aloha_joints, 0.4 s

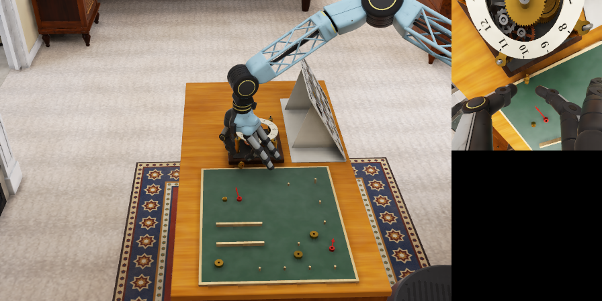R joints 28 68 46 75 -52 58 -136, 867 -44 80, 2 -1 -100, -96 30 -2, 35, tips 0 -31 176, 30 122 160, 0 27 178, -30 124 157. Torso joints 605. Camera 600 1388 1205, 17 -78 -61, -98 -21 -1
[0.492, 1.183, 0.810, 1.312, -0.915, 1.018, -2.367, 0.23, 0.000, -0.031, 0.176, 0.030, 0.122, 0.160, 0.000, 0.027, 0.178, -0.030, 0.124, 0.157, 0.605]

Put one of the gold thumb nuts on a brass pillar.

[0.491, 1.199, 0.799, 1.309, -0.922, 1.002, -2.368, 0.16, 0.000, -0.027, 0.176, 0.030, 0.125, 0.157, 0.000, 0.022, 0.178, -0.030, 0.125, 0.157, 0.605]
